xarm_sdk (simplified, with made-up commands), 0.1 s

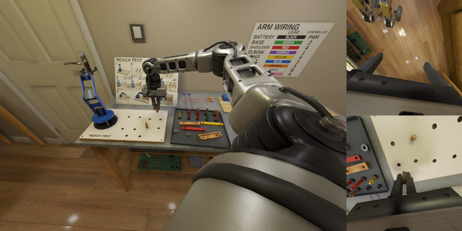R 498 -381 93, -1 0 -100, 78 62 -1, 10. L 236 327 343, 0 0 -100, 0 100 0, 110. Base. Head -48 40. Camera 97 -64 454, 51 -57 -64, -75 -67 0
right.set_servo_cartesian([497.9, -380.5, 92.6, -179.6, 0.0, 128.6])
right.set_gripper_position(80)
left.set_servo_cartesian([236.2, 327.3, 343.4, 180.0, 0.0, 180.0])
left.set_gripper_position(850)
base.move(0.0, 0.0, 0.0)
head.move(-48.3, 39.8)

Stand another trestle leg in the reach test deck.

right.set_servo_cartesian([516.7, -349.0, 86.6, -179.9, 0.1, 128.6])
right.set_gripper_position(3)
